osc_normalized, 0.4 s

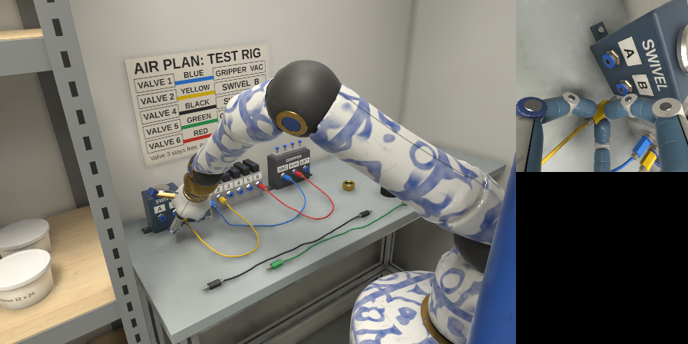R 599 366 46, 61 17 -77, 61 -73 32, 12, tips 0 -15 132, 10 6 132, -13 8 132. Base. Camera -224 462 532, 85 -32 -41, -37 -93 -5

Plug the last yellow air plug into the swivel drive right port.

[0.023, 0.013, 0.004, 0.000, 0.000, 0.014, 1.00, 0.000, -0.001, 0.005, 0.000, 0.000, 0.000, -0.006, 0.007, 0.006, 0.000, 0.000, 0.000]
